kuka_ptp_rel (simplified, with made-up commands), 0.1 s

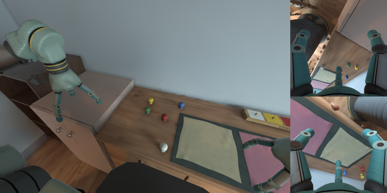R joints 71 61 -51 137 -136 139 108, 345 -279 1011, 5 4 -100, -3 100 3, 126, tips 0 -72 147, 61 35 148, -61 35 148. L joints 135 80 -110 125 -120 134 57, 319 402 1090, 0 0 -100, 50 87 0, 142, tips 0 82 147, 71 -41 147, -71 -41 147. Torso joints 364. Base. Head 20 40. Camera 104 30 1408, 72 26 -65, 34 -94 0

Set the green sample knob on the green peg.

R: PTP_REL {A1 1.74, A2 -3.25, A3 -2.34, A4 -0.74, A5 -0.18, A6 -1.14, A7 3.03}
R: GRIP(121.8)
R: SET_thumb({thumb_x 0.0, thumb_y 2.4, thumb_z -0.1})
L: PTP_REL {A1 0.06, A2 -0.03, A3 0.01, A4 -0.04, A5 -0.01, A6 0.09, A7 -0.07}
